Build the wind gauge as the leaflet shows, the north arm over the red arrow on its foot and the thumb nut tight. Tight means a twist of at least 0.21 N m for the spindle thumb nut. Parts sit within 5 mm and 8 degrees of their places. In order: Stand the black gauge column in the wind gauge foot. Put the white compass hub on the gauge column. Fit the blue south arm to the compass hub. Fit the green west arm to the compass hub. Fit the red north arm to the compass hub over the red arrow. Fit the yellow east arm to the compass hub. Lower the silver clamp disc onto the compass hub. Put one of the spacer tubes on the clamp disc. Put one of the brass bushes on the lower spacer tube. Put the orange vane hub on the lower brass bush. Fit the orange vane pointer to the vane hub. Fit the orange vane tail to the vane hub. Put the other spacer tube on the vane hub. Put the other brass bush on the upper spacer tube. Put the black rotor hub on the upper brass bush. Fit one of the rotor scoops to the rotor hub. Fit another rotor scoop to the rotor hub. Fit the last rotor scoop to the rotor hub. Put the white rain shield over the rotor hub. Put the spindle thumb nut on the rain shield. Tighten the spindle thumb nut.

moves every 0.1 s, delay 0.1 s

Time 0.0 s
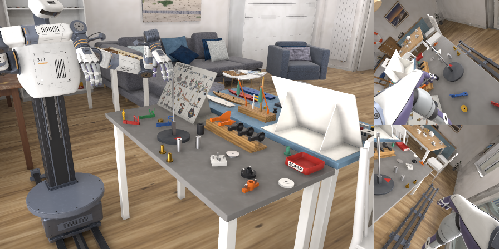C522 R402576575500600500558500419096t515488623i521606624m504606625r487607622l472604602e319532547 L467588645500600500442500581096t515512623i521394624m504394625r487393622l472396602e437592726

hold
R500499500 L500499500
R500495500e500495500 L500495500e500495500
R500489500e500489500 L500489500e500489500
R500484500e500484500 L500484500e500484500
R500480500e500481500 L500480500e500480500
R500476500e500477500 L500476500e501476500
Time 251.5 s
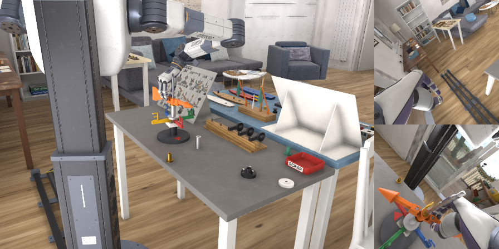C522 R479602600495600502427497431010t514533624i523559626m506557625r490543556l478542551e546527561 L314523598513599506539500408000t515462625i516444626m506456574r490460566l478461559e279495500

Rt501508498i500495499m500496498
Rt500501500i500499500m500499500
Rt500498500i500502500m500502500
Rt500496500i500504500m500504500
Rt500491499i500511499m500511499r500499502l500499501
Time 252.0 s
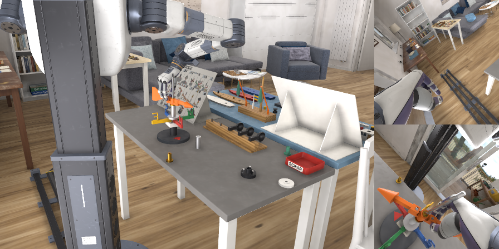C522 R479602600495600502427497432012t514531625i524560626m506558626r490543556l478542551e546527561 L314523598513599506539500408000t515462625i516444626m506456574r490460566l478461559e279495500

Rt501492500i500509500m500510500r500496504l501497503
Rt501497500i500505500r500499505l501498505
Rm500502500r500499503
R500496500r500501504l500500502
R499488501r500501503l500501503
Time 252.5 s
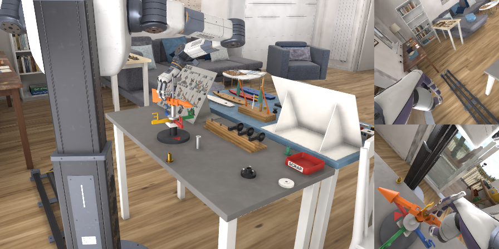C522 R479602600495600502427497432029t515524624i524569626m506569625r490541561l479539555e546527561 L314523598513599506539500408000t515462625i516444626m506456574r490460566l478461559e279495500

R497480503r500501503
R495476506r500500502
R494478507l500500501
R493483507r500499501
R495491504r500499501l500499501
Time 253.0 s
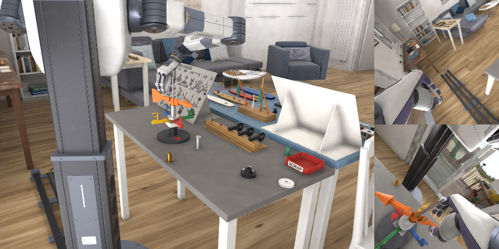C522 R478592602494600502427498432029t515525624i524569626m506569625r490541565l478540558e546524562 L314523598513599506539500408000t515462625i516444626m506456574r490460566l478461559e279495500

R497496502
Rr500499501
Rl501500501
hold
R500499500
R500490500e501492501
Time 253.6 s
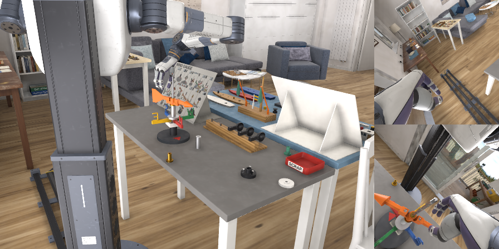C522 R476590603494600502427497431029t515525624i524569626m506569625r490540566l479539560e545524563 L314523598513599506539500408000t515462625i516444626m506456574r490460566l478461559e279495500

R500478500
R500464500
R499456500
R499454501
R499460500
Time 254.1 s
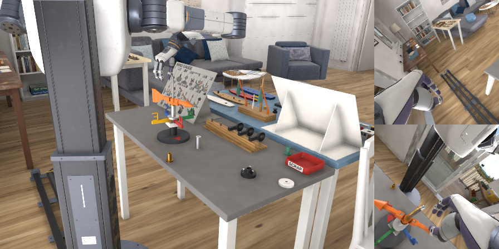C522 R476577603494600502427498432029t515525624i524569626m506569625r490540566l479539560e547519562 L314523598513599506539500408000t515462625i516444626m506456574r490460566l478461559e279495500

R500471500
R500480500
R500490500
R500496500
hold
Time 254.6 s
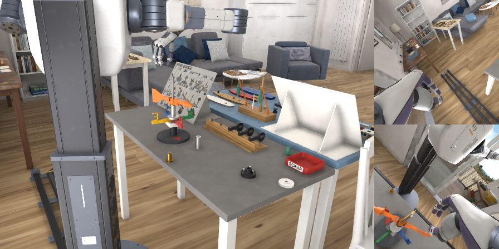C522 R476562603494600502427498432029t515525624i524569626m506569625r490540566l479539560e547515562 L314523598513599506539500408000t515462625i516444626m506456574r490460566l478461559e279495500

hold
hold
B501501496
B502502486
B505503472
B507504458
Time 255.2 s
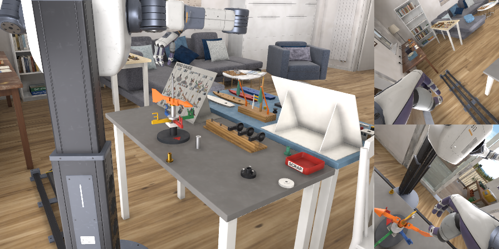C522 R478562602495600502425498433029t515525624i524569626m506569625r490540566l479539560e548515560 L316523601513599505537500407000t515462625i516444626m506456574r490460566l478461559e279495503

B509505445
R501501501 B510507435
B511509429
B512509426
B511510425
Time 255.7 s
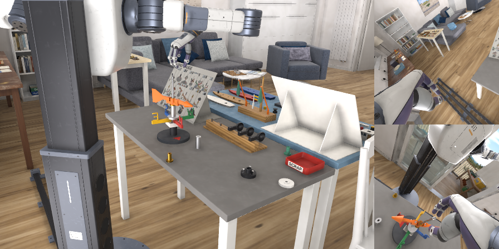C522 R497562592495600504413498452029t515525624i524569626m506569625r490540566l479539560e555515538 L338523626514599502515500401000t515462625i516444626m506456574r490460566l478461559e280495536

B509510428
B509510433
B507508444
B505507454
B503505468
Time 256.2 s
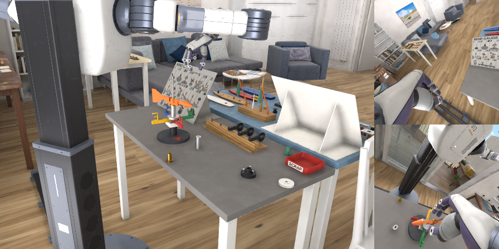C522 R512563576496600505404497474029t515525624i524569626m506569625r490540566l479539560e555515508 L366523647514599499491500400000t515462625i516444626m506456574r490460566l478461559e289495575

B502503483
hold
hold
hold
hold
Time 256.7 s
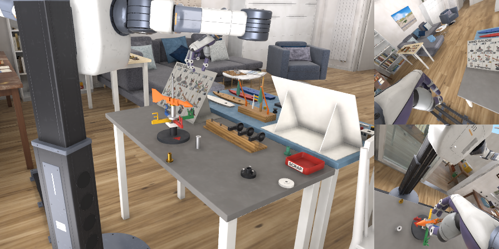C522 R514562573496600505403497478029t515525624i524569626m506569625r490540566l479539560e554515501 L371523650514599498487500401000t515462625i516444626m506456574r490460566l478461559e292495584

hold
R510507500499504500500
R522515500497508499500
R532525500495513499500
R535532501494516499500
R534540500493520499500
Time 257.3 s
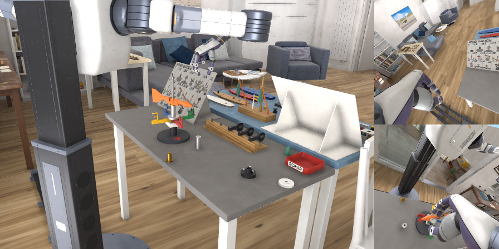C522 R521568573497600501401497488029t515525624i524569626m506569625r490540566l479539560e554516499 L371523650514599498487500401000t515462625i516444626m506456574r490460566l478461559e292495584

R528545498492523499500
R520549496491525500500
R513550495491526501500e498511494
R506551495492526502500e498511495
R500551495492526502500e498512497
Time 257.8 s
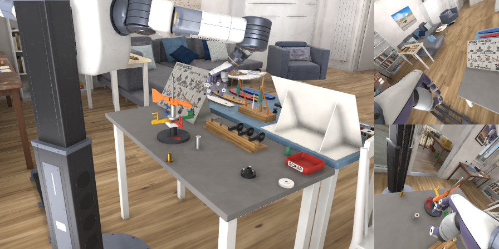C522 R534591571494599487404498529029t515525624i524569626m506569625r490540566l479539560e553522496 L371523650514599498487500401000t515462625i516444626m506456574r490460566l478461559e292495584

R493551495492526503500e497514496
R487550495492526504500e496517496
R480547494494524505500e496516496
R474544493495522505500
R469538493496519504500
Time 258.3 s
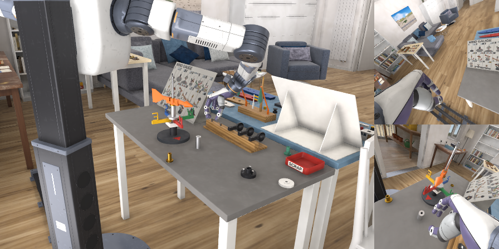C522 R529617568480596478427500568029t515525624i524569626m506569625r490540566l479539560e552530495 L371523650514599498487500401000t515462625i516444626m506456574r490460566l478461559e292495584

R467531494497515504500
R473522496498511503500
R482514498499507502500
R491506499
R497502499500501500500
